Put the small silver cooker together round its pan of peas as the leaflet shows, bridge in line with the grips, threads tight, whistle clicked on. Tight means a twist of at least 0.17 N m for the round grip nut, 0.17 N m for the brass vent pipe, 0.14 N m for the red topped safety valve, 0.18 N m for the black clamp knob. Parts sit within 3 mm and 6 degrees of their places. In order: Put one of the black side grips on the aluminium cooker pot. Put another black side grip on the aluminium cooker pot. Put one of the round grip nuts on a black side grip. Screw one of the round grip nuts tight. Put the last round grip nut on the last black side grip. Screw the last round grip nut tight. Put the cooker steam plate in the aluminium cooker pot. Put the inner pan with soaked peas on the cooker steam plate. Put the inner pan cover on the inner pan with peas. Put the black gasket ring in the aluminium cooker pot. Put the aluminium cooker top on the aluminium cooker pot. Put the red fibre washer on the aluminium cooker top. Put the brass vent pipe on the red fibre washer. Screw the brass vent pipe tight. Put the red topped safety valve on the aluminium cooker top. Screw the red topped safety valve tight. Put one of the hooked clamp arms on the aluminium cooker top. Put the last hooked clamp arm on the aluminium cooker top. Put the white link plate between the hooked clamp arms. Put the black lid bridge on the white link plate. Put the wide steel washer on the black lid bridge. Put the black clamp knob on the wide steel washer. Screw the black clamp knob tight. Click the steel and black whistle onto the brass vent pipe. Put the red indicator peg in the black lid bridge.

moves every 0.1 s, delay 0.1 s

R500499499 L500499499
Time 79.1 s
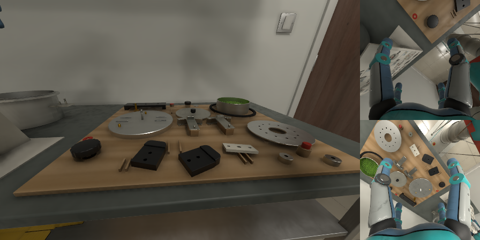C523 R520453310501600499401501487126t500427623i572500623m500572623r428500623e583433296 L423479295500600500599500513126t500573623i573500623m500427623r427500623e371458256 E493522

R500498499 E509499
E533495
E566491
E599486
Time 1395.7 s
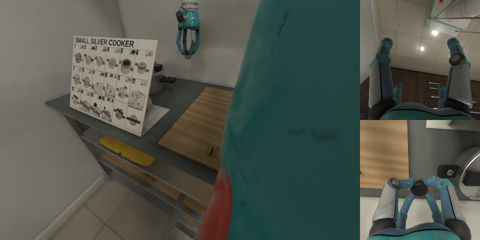C538 R507523399499600498464501593027t500479623i520500623m500520623r479500623e574474361 L413540198500600499586501550126t500573623i573500623m500427623r427500623e408470126 E440538

Ri480497490m497479490r524497487 B564499500
Ri480497490m497479490r524497487 B561499501
Ri481497490m496479489r524497487 B557499501
Ri481497490m496479489r524497486 B552499501
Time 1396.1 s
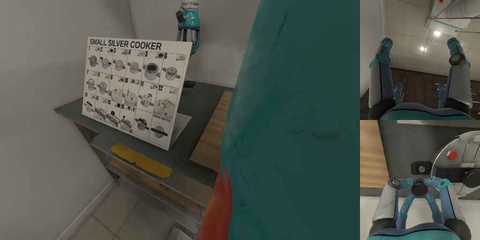C538 R505520397500600498463501593028t500479623i520500623m500520623r479500623e571470360 L412537195500600499586501551126t500573623i573500623m500427623r427500623e408467123 E440538

Ri481497490m496479489r524497486 B547499501
Ri481497490m496479489r524497486 B541499502
Ri481497490m496479489r524497486 B534499504
Ri481497490m496479489r524497486 B528499505
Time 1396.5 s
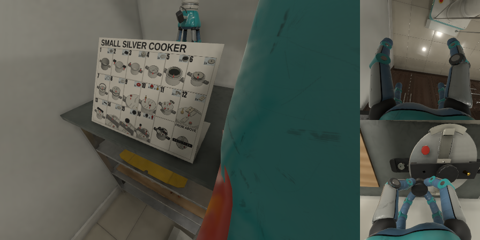C538 R507520393500600498464501593027t500479623i520500623m500520623r479500623e572471356 L412537192500600499586501550126t500573623i573500623m500427623r427500623e407467120 E440538

Ri481497490m496479489r524497486 B521499505
Ri481497490m496479489r524497486 B514499505
Ri481497490m496479489r524497486 B507499505
R502498499i481497490m496479489r524497486
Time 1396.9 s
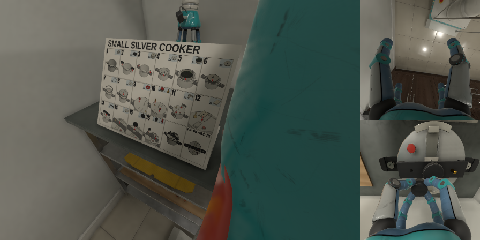C538 R509522398500600498464501593027t500479623i520500623m500520623r479500623e573473361 L414539196500600499586501550126t500573623i573500623m500427623r427500623e407469126 E440538

Ri481497490m496479489r524497486
Ri481497490m496479489r524497486
Ri481497490m496479489r524497486
Ri481497491m496479490r524497487
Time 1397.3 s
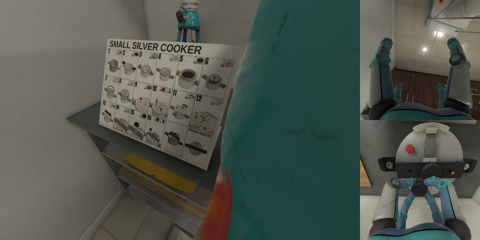C538 R507522394499600499464501593027t500479623i520500623m500520623r479500623e570472358 L414538192499600499586501551126t500573623i573500623m500427623r427500623e407468122 E440538

Ri481497491m496479490r524497487
Ri481497490m496479489r524497486
Ri481497490m496479489r524497486
Ri481497490m496479489r524497486
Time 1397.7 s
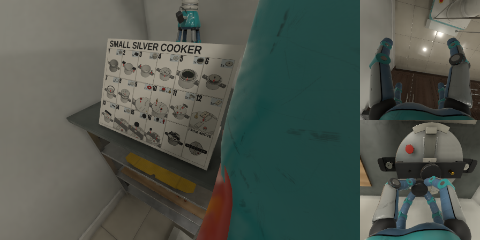C538 R507522394499600498464501593028t500479623i520500623m500520623r479500623e571472358 L414538192500600499586501551126t500573623i573500623m500427623r427500623e407469122 E440538

Ri481497490m496479490r524497487
Ri481497490m496479490r524497487
Ri481497490m496479490r524497487
Ri481497490m496479490r524497487
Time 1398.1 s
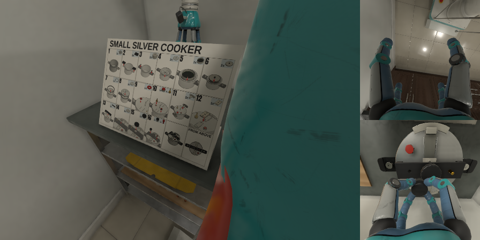C538 R507522394499600498464501593028t500479623i520500623m500520623r479500623e571472358 L414538192500600499586501551126t500573623i573500623m500427623r427500623e407468122 E440538

Ri481497490m496479490r524497487
Ri481497490m496479490r524497487
R499499500i481497490m496479489r524497486
R497499501i481497490m496479489r524497486
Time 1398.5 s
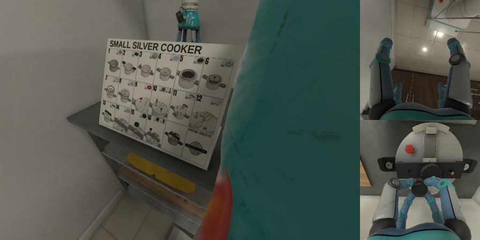C538 R507522394499600499464501593028t500479623i520500623m500520623r479500623e571472358 L414538192500600499586501551126t500573623i573500623m500427623r427500623e407468122 E440538

R495498502i481497490m496479490r524497487
R493498503i481497490m496479490r524497487
R492498503i481497490m496479490r524497487
R491498503i481497490m496479490r524497487
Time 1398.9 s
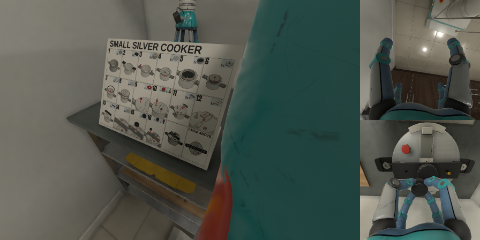C538 R505522395499600498464501593028t500479623i520500623m500520623r479500623e568474359 L414538192500600499586501551126t500573623i573500623m500427623r427500623e407468122 E440538

R490498503i481497490m496479490r524497487
R489499504i481497490m496479489r524497486
R489499504i481497490m496479489r524497486
R489498505501499500500i481497490m496479489r524497487
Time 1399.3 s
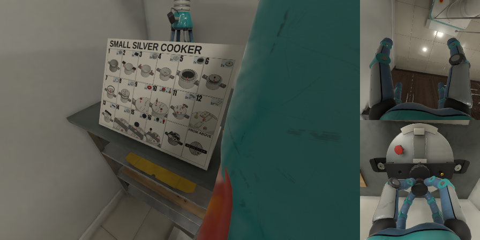C538 R500522397499600498464501593028t500479623i520500623m500520623r479500623e563477360 L414538192500600499586501551126t500573623i573500623m500427623r427500623e407468122 E440538

R488498504i481497490m496479489r524497487
R488498504t499517491i481497490m496479490r524497487
R488499504t499517491i481497490m496479490r524497487
R488499505t499517491i481497490m496479490r524497487
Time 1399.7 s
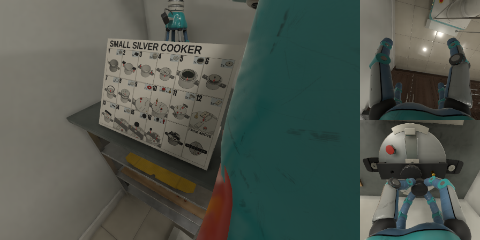C538 R495522399500600499463501593027t500479623i520500623m500520623r479500623e557479361 L414538192500600499586501551126t500573623i573500623m500427623r427500623e407468122 E440538

R488500504i481497490m496479489r524497487
R489501504i481497490m496479489r524497487
R490501503i481497490m496479489r524497487
R492502503i481497490m496479489r524497487
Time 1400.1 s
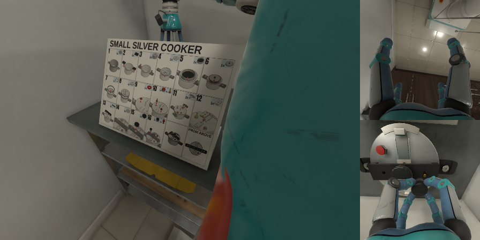C538 R489523401500600499463501593027t500479622i520500623m500520623r479500623e551481362 L414538192500600499586501551126t500573623i573500623m500427623r427500623e407468122 E440538

R494502503i481497490m496479489r524497487
R495501502i481497490m496479489r524497487
R497500501i481497490m496479489r524497487
Ri481497490m496479489r523497487
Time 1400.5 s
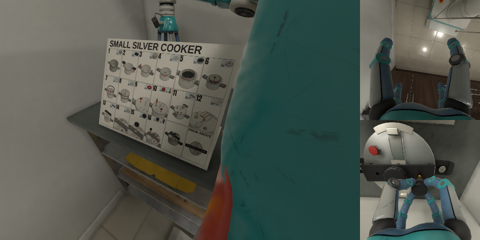C538 R486525402500600499463501593027t500479622i520500623m500520623r479500623e546482362 L414538192500600499586501551126t500573623i573500623m500427623r427500623e407468122 E440538

Ri481497490m496479489r523497487
Ri481497490m496479489r524497487
Ri481497490m496479489r524497487
Ri481497490m496479489r524497487
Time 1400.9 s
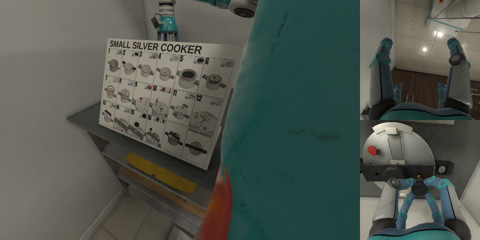C538 R486525402500600499463501593027t500479622i520500623m500520623r479500623e546482362 L414538192500600499586501551126t500573623i573500623m500427623r427500623e407468122 E440538

Rt499516492i481497491m496479490r523497488
Rt499516492i481497491m496479490r523497488
Ri481497490m496479489r524497487
R501498499t499516492i481496491m496479490r524497487
